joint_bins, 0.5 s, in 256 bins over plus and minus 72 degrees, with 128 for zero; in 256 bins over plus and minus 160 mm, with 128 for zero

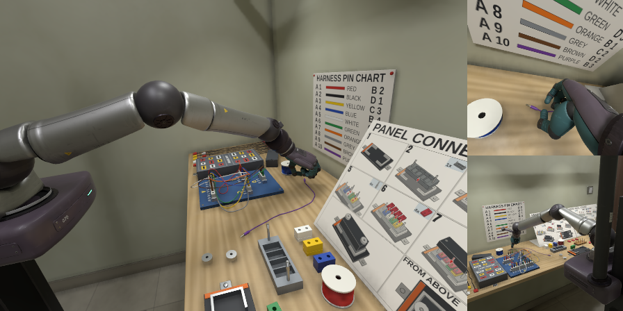R joints 1 79 41 44 -80 41 81, 818 160 29, 10 20 -97, 90 -43 0, 5, tips 17 33 106, 18 62 108, 6 43 74, -10 40 66, -22 39 60. Torso joints 663. Base. Camera 482 -495 405, 13 93 -35, 98 -18 -12

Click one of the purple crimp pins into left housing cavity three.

125 139 133 115 127 126 117 12 128 128 128 128 128 128 128 128 128 128 128 128 128 128 128 128 128 128 128
